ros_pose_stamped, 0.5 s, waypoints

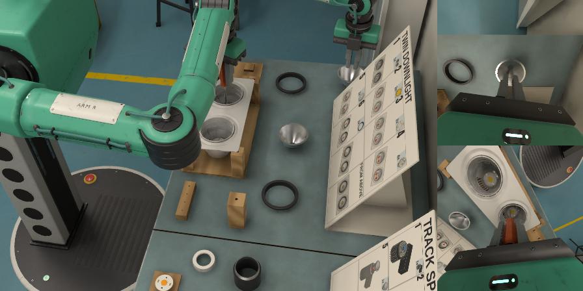R 490 69 956, 0 0 -100, -92 39 0, 25. L 806 252 881, 0 0 -100, 98 -17 0, 9. Base. Camera 738 -957 1868, -18 65 -74, 98 19 -6
right_pose: {position: {x: 0.4898, y: 0.0692, z: 0.9559}, orientation: {x: -0.550, y: 0.835, z: -0.001, w: 0.001}}
right_gripper: {position: 0.0247}
left_pose: {position: {x: 0.8062, y: 0.2517, z: 0.8808}, orientation: {x: -0.766, y: -0.643, z: 0.002, w: 0.001}}
left_gripper: {position: 0.0095}
base: {forward: 0.0000, left: 0.0000, turn_left: 0.000}

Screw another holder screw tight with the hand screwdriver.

right_pose: {position: {x: 0.4902, y: 0.0696, z: 0.9514}, orientation: {x: -0.546, y: 0.837, z: 0.000, w: 0.000}}
right_gripper: {position: 0.0000}
left_pose: {position: {x: 0.8061, y: 0.2511, z: 0.8809}, orientation: {x: -0.766, y: -0.643, z: 0.002, w: 0.001}}
left_gripper: {position: 0.0098}
base: {forward: 0.0002, left: 0.0003, turn_left: -0.001}
